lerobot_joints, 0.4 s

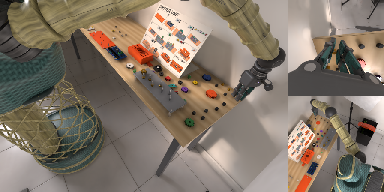R joints 117 29 -13 58 -1 -56 82, 849 -693 38, 0 0 -100, -93 37 0, 14. Torso joints 563. Base. Camera 128 -789 568, 42 50 -75, 81 -58 7
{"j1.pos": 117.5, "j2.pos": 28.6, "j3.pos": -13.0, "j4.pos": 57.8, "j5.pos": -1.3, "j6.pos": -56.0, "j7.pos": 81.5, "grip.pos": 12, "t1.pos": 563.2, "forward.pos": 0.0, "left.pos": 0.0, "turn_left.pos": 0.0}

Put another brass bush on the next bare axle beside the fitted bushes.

{"j1.pos": 130.3, "j2.pos": 25.8, "j3.pos": -18.2, "j4.pos": 78.8, "j5.pos": -2.6, "j6.pos": -46.9, "j7.pos": 82.5, "grip.pos": 0, "t1.pos": 563.1, "forward.pos": 0.1, "left.pos": 0.0, "turn_left.pos": 0.0}
